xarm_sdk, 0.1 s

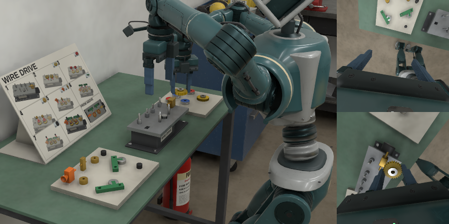R 405 -128 127, 0 0 -100, -76 -65 0, 47. L 286 303 320, 0 0 -100, 0 -100 0, 110. Base. Camera -234 1415 791, 37 -83 -41, -91 -42 3
right.set_servo_cartesian([404.8, -128.0, 127.1, 179.7, 0.0, -49.1])
right.set_gripper_position(360)
left.set_servo_cartesian([286.2, 302.7, 320.4, -179.9, 0.0, 0.0])
left.set_gripper_position(850)
base.move(0.0, 0.0, 0.0)

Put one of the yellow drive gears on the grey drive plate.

right.set_servo_cartesian([409.6, -74.3, 128.3, 180.2, -0.2, -49.6])
right.set_gripper_position(287)
left.set_servo_cartesian([286.1, 302.9, 320.3, -180.0, 0.0, 0.0])
